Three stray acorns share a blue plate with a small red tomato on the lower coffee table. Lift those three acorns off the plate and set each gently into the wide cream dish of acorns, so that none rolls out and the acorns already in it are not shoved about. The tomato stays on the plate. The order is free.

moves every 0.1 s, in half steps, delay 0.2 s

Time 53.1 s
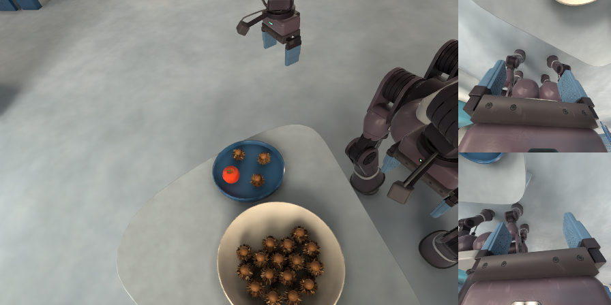C552 R515614419499600500453500588094e539525491 L564619310500600500453500588094e647591324

hold
R501506501 L501506501
R504516501501500499500e501516501 L504516501501500499500e501512501
R506528503e500528500 L506530503e501524501
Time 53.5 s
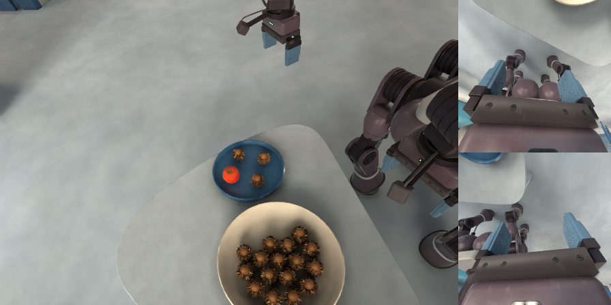C552 R515615419499600500453500588094e539526491 L564619310500600500453500588094e647591324

R504538501500500497500e494534500 L504540501500500497500e501536501
R499540501e489534500 L500540500e500540500
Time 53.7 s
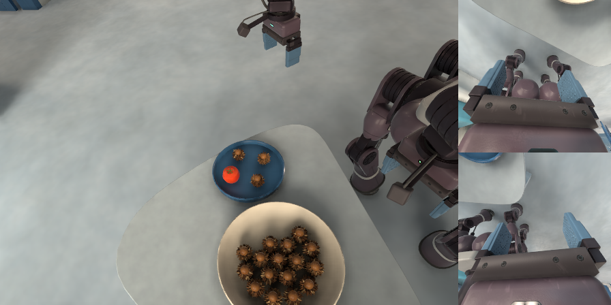C552 R516618419500600501453500588094e539529491 L565623311501600501453500588094e647593325

R501542501500500500500e489536500 L501542501500500500500e500544497
R499540499e487536499 L499540499e501548484
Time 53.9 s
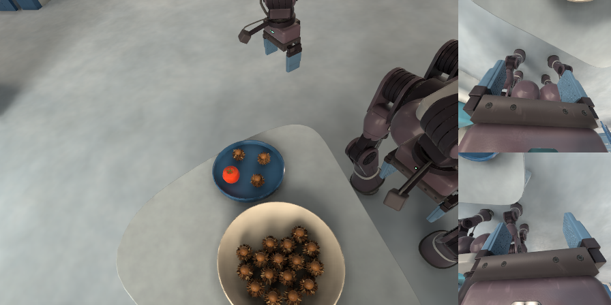C552 R516622420501600501453500588094e538532491 L565627311502600500453501588094e647597325

R499536499e489532500 L499536499e499544480
R496528499e492526500 L494526497e498536487
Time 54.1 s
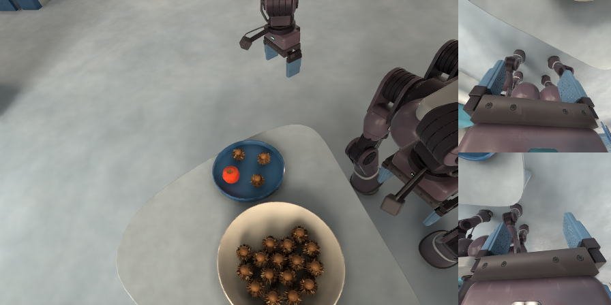C552 R516627420501600501453500588094e537536491 L565632311502600501453500588094e648602323

R496520499499500501500e499522501 L494518497500500503500e497524497
R494508497499500504500e504516501 L494508497e499514499
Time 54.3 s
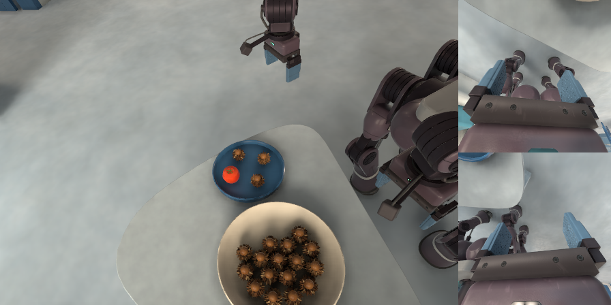C552 R516630419501600501453500588094e536539491 L565635311502600501453500588094e647606322

Re506508503 L497502497499500501500
R499498499 L499498499
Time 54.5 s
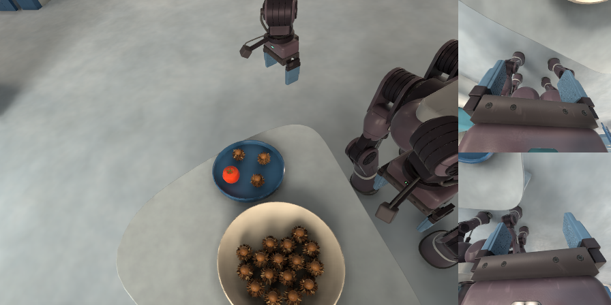C552 R515631419500600500453500588094e536540491 L564636310501600501453500588094e647607322

hold
hold
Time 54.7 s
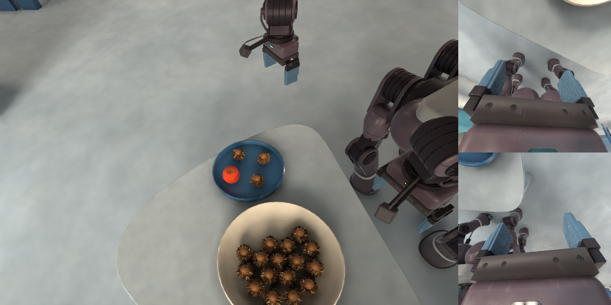C552 R515630419499600500453499588094e537541491 L564635310500600500453500588094e647608321

R500504500500498500460
R495508487499492499460
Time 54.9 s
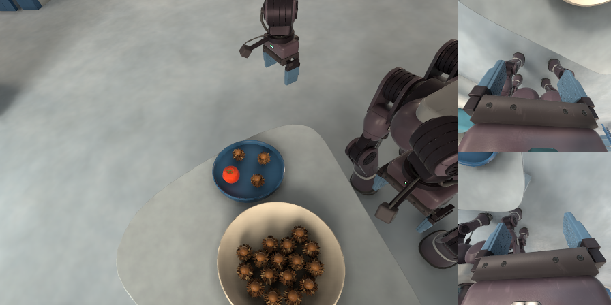C552 R515630419499600500453499588094e537541491 L564635310500600500453500588094e647608321

R489516471500484497460
R480526451501478499500
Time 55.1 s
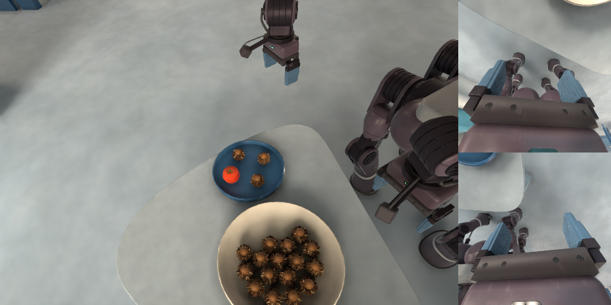C552 R514631418499600500451500587094e536542490 L564635310500600500453500588094e647608322

R475534436500476500470
R469540422500478500500
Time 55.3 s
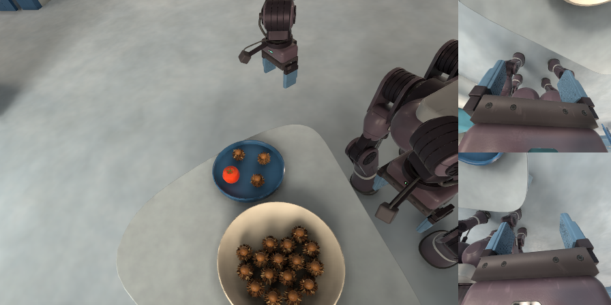C552 R513633414500600500445500583069e534547487 L564635310500600500453500588094e647608322

R464544412500478500500
R462546408500478500500
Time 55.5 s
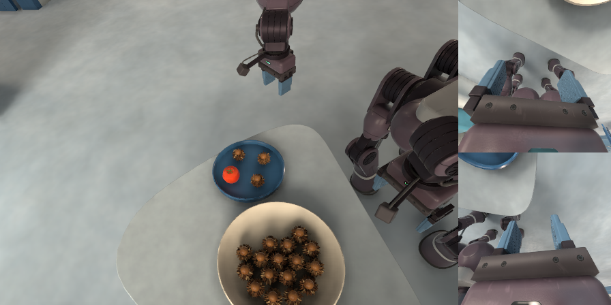C552 R509637406500600500438500579054e532556482 L564635310500600500453500588094e647608322

R464548409500478500500
R465550411500478500500
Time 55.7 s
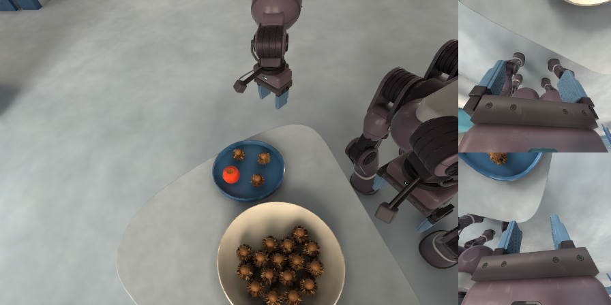C552 R506642396500600500432500573053e529565474 L564635310500600500453500588094e647608322

R466552414500478500500
R470552423499478499500
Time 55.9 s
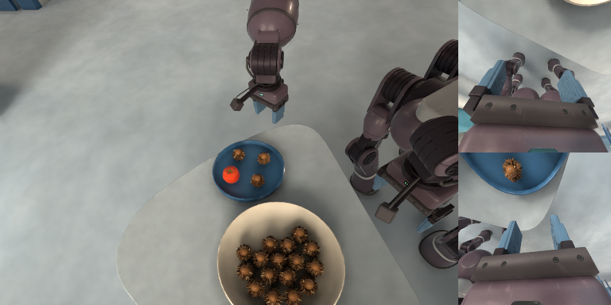C552 R502648387500600501426500568053e526572465 L564635310500600500453500588094e647608322

R476548437499478499500
R483540457499478501500
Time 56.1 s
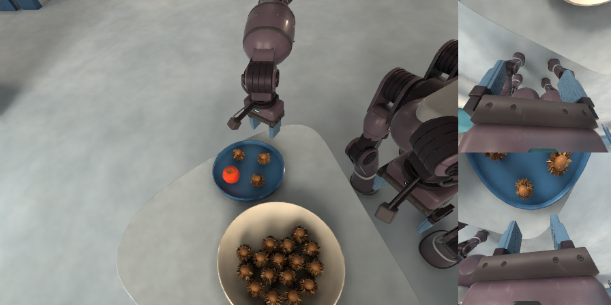C552 R499653379501600500421500562053e523578456 L564635310500600500453500588094e647608322

R488528472499480501500
R495516487500486500500
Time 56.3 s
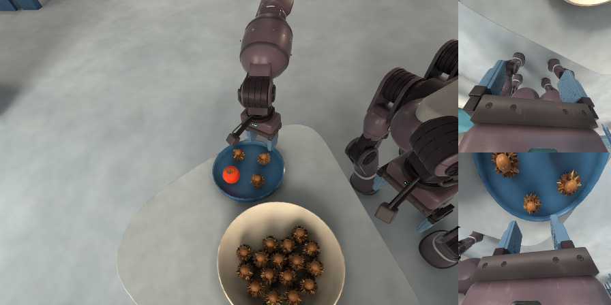C552 R497657374501600500417501555053e522580451 L564635310500600500453500588094e647608322

hold
hold
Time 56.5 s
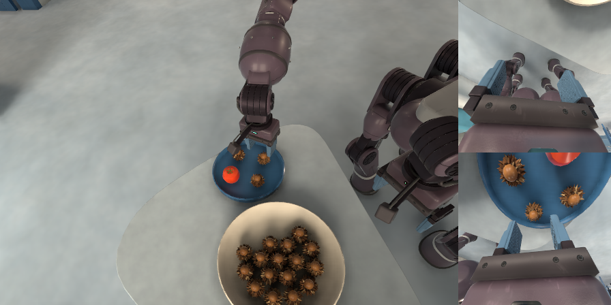C552 R496659372501600500414501550053e521581448 L564635310500600500453500588094e647608322

hold
R503514503
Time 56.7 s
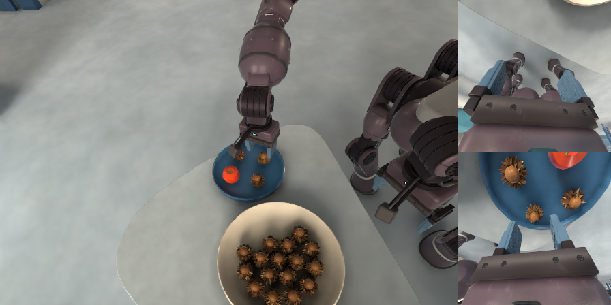C552 R496659372501600500413501550053e521581448 L564635310500600500453500588094e647608322

R507528504
R509542505
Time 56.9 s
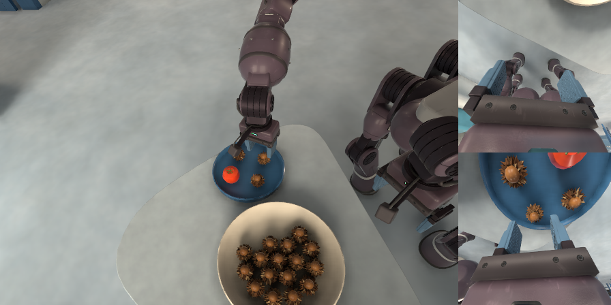C552 R496660372501600500413501550053e521581448 L564635310500600500453500588094e647608322

R504544504
R503540503
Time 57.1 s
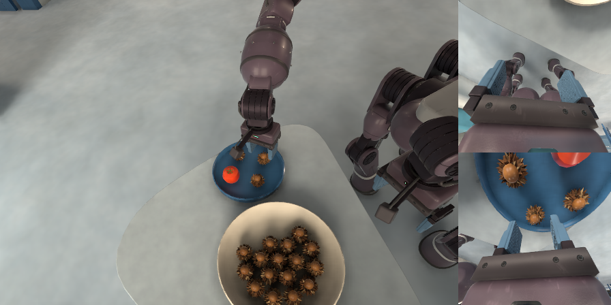C552 R497664373501600500413501550053e523583447 L564635310500600500453500588094e647608322

R501534501
R500524500
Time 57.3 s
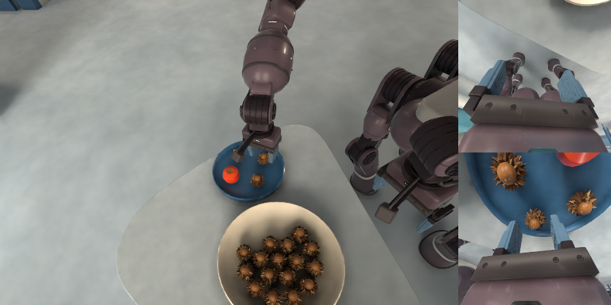C552 R497669373501600500413501550053e524585446 L564635310500600500453500588094e647608322

R501516499
hold
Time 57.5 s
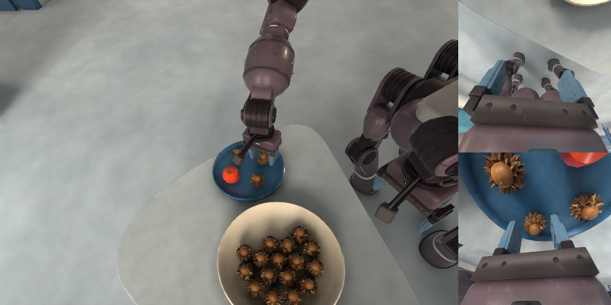C552 R498672373501600500413501550053e524586445 L564635310500600500453500588094e647608322

R500502500
hold
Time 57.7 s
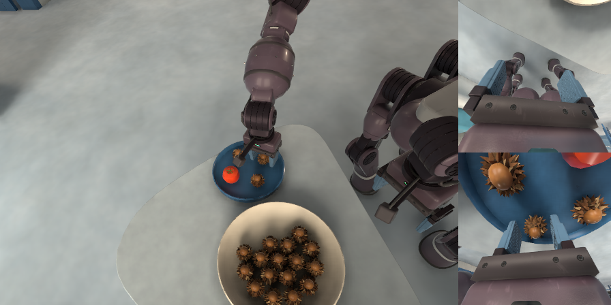C552 R498672373501600500413501550053e525586445 L564635310500600500453500588094e647608322

R500500500500500500477
R500500500
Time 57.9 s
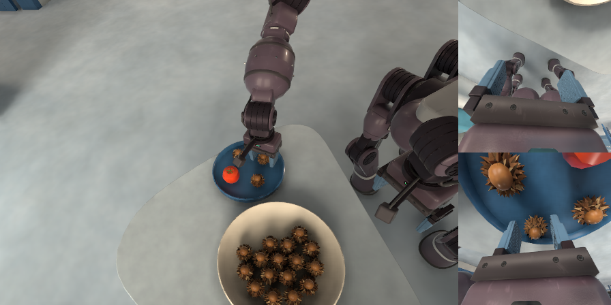C552 R498672373501600500413501550053e525586445 L564635310500600500453500588094e647608322

hold
hold
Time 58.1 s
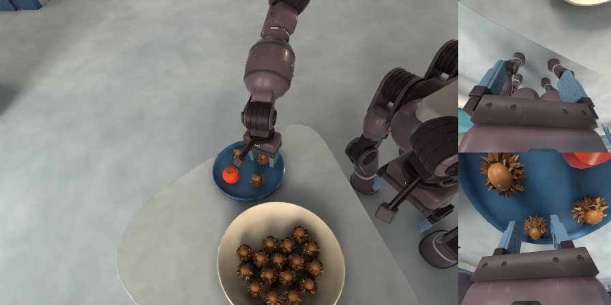C552 R498672373501600500413501550053e525586445 L564635310500600500453500588094e647608322

hold
hold
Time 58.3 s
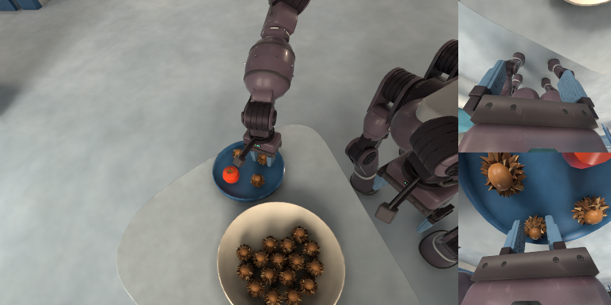C552 R498672373501600500413501550035e525586445 L564635310500600500453500588094e647608322

R500492500
R500478500
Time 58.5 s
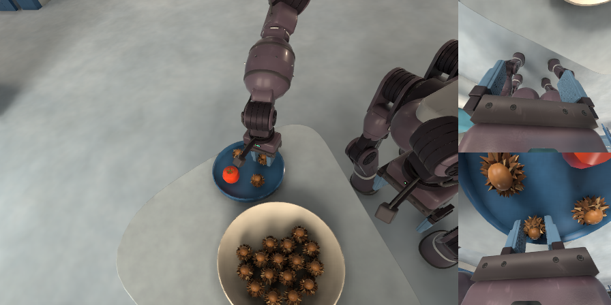C552 R498672373501600500413501550035e525586445 L564635310500600500453500588094e647608322

R499460501
R499444501
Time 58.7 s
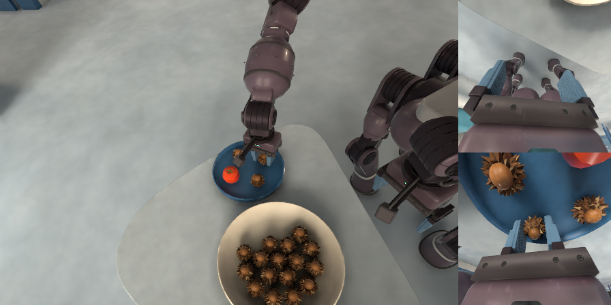C552 R498671373501600500413501550035e524585445 L564635310500600500453500588094e647608322

R500440500
R500450500
